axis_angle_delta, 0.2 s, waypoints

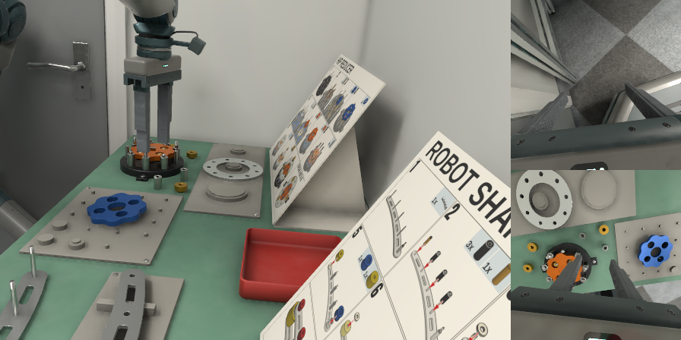R 505 13 939, 0 0 -100, -30 -95 0, 62. L 287 191 298, 44 -10 -89, -20 -98 1, 128. Camera 728 -851 1218, -2 94 -35, 100 5 8

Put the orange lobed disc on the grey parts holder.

right position: -1.3 4.8 -0.3; rotation: 0.00 0.00 -1.00 32.5; gripper: 10.2
left position: 0.0 0.0 0.0; rotation: -0.23 -0.97 -0.10 0.1
